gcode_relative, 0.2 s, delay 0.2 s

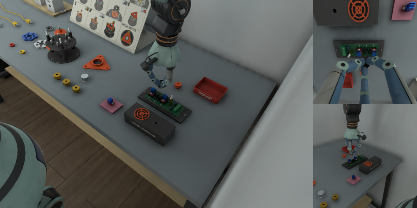R 496 -100 85, 1 0 -100, 40 91 0, 8, tips 0 -7 145, 10 6 145, -15 7 146. Base. Camera 65 -444 565, 53 44 -73, 69 -72 7

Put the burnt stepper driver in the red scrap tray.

G91 G1 X38.4 Y-22.5 Z2.8 A0.0 B0.0 C0.0 S0.0
